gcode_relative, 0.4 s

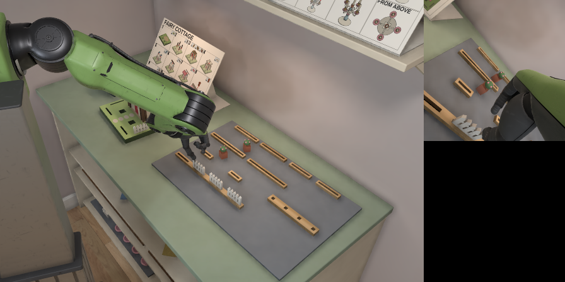R 203 -525 921, -20 -17 -96, 43 -90 7, 14, tips 15 26 124, 16 67 125, 7 44 74, -10 40 66. Base. Camera -821 -268 1859, 73 -22 -64, -28 -96 1

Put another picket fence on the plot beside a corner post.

G91 G1 X0.7 Y-0.2 Z-11.2 A0.9 B0.5 C-0.1 S13.9
